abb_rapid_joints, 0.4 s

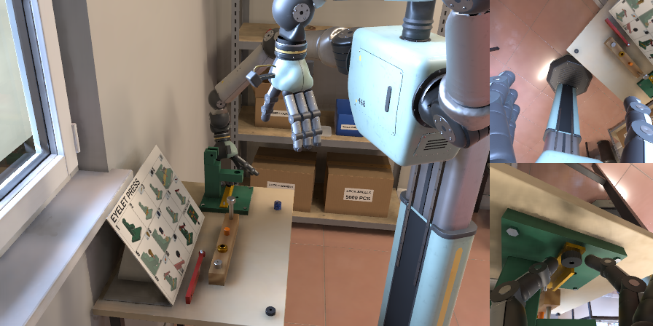R joints 70 75 -120 70 -45 35 -96, 349 -545 44, -5 42 -90, -99 -11 1, 32, tips 0 -25 145, 23 102 130, 0 24 146, -23 102 130. L joints 151 28 -113 119 -71 49 -78, 402 111 543, 1 0 -100, 24 -97 0, 126, tips 0 76 145, 23 -74 147, 0 -74 147, -23 -74 147. Torso joints 823. Base. Camera 746 970 944, -26 -85 -47, -96 28 1
T_ROB_R: MoveAbsJ [70.3,75.0,-119.8,69.8,-44.7,35.3,-96.5], vmax, fine, tool0;
T_ROB_R: g_MoveTo 32.0;
T_ROB_R: Set_thumb [0.0,-25.4,144.7];
T_ROB_R: Set_index [23.0,102.2,129.5];
T_ROB_R: Set_middle [0.0,24.3,146.4];
T_ROB_R: Set_ring [-23.0,102.2,129.5];
T_ROB_L: MoveAbsJ [150.5,28.1,-113.1,118.5,-71.3,49.2,-78.1], vmax, fine, tool0;
T_ROB_L: g_MoveTo 126.1;
T_ROB_L: Set_thumb [0.0,75.7,144.9];
T_ROB_L: Set_index [23.0,-74.1,146.5];
T_ROB_L: Set_middle [0.0,-74.1,146.5];
T_ROB_L: Set_ring [-23.0,-74.1,146.5];
Set_torso [822.9];
Set_base [0.0,0.0,0.0];

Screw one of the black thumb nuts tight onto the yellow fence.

T_ROB_R: MoveAbsJ [71.1,74.6,-121.2,69.6,-44.2,35.6,-96.5], vmax, fine, tool0;
T_ROB_R: g_MoveTo 27.9;
T_ROB_R: Set_thumb [0.0,-22.5,144.7];
T_ROB_R: Set_index [23.0,101.9,130.4];
T_ROB_R: Set_middle [0.0,20.8,146.4];
T_ROB_R: Set_ring [-23.0,101.9,130.4];
Set_base [0.1,-0.1,0.0];
